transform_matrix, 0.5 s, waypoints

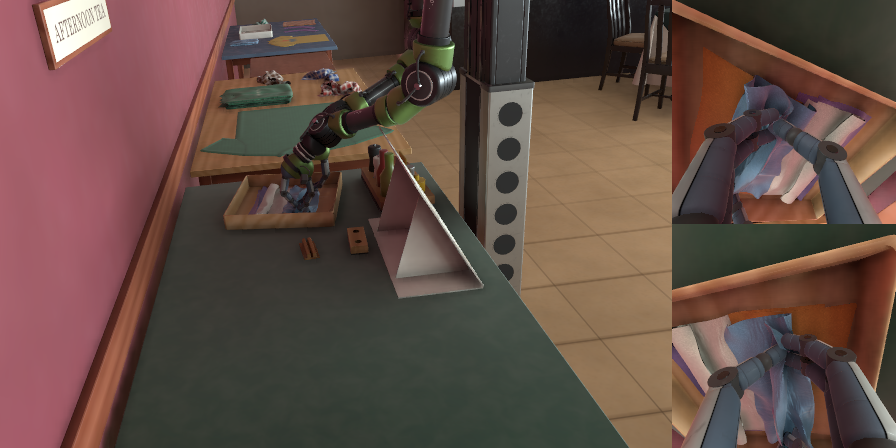R 379 -185 32, 14 -2 -99, -95 28 -13, 0, tips 0 -6 142, 12 6 144, -12 6 144. L 444 -24 45, 16 -10 -98, 98 10 15, 0, tips 0 -3 143, 12 -14 146, -12 -15 144. Base. Camera 467 1622 743, -7 -90 -42, -99 11 -7
right matrix: -0.281 -0.950 0.136 0.379 -0.960 0.281 -0.015 -0.185 -0.024 -0.135 -0.991 0.032; gripper: 0.000; thumb: 0.000 -0.006 0.142; index: 0.012 0.006 0.144; middle: -0.012 0.006 0.144
left matrix: -0.082 0.984 0.157 0.444 0.990 0.099 -0.100 -0.024 -0.114 0.148 -0.982 0.045; gripper: 0.000; thumb: 0.000 -0.003 0.143; index: 0.012 -0.014 0.146; middle: -0.012 -0.015 0.144
base: 0.000 0.000 0.000

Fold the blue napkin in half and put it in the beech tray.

right matrix: -0.291 -0.951 0.101 0.374 -0.956 0.292 -0.002 -0.184 -0.028 -0.097 -0.995 0.031; thumb: 0.000 0.005 0.137; index: 0.012 -0.003 0.140; middle: -0.012 -0.003 0.140
left matrix: -0.078 0.985 0.156 0.444 0.990 0.095 -0.100 -0.023 -0.113 0.147 -0.983 0.045; thumb: 0.000 -0.015 0.135; index: 0.012 0.002 0.140; middle: -0.012 -0.008 0.142
